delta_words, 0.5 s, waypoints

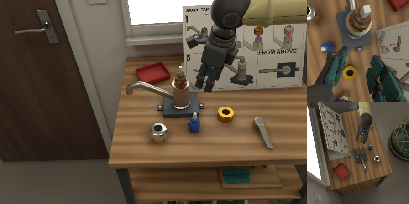R 130 464 577, -11 98 17, 52 -9 85, 48. Camera 1450, -5 69 72, 100 7 0

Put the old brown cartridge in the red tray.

R left 81 up 65 away 34 tipaway 8 cw 23 tipleft 15
